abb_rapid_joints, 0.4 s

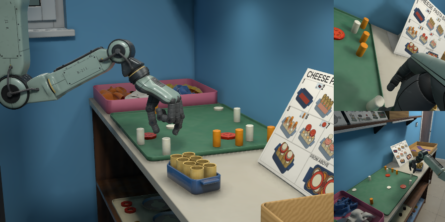R joints 48 -8 124 -8 -80 12, 358 -326 88, 0 0 -100, 48 -88 0, 22, tips 19 27 148, 20 86 150, 8 52 89, -13 49 79. Torso joints 755. Base. Camera -686 -1455 501, 66 71 -23, 73 -68 -2
MoveAbsJ [48.3,-8.0,124.1,-8.0,-79.8,12.1], vmax, fine, tool0;
g_MoveTo 22.4;
Set_thumb [19.2,27.3,148.1];
Set_index [19.9,85.5,150.3];
Set_middle [8.3,52.2,88.9];
Set_ring [-13.3,48.5,79.4];
Set_torso [755.0];
Set_base [0.0,0.0,0.0];

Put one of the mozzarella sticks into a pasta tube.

MoveAbsJ [48.2,-8.4,123.0,-8.1,-78.2,12.4], vmax, fine, tool0;
g_MoveTo 22.2;
Set_thumb [19.3,27.4,148.1];
Set_index [19.9,85.3,150.3];
Set_middle [8.3,52.3,89.1];
Set_ring [-13.3,48.5,79.5];
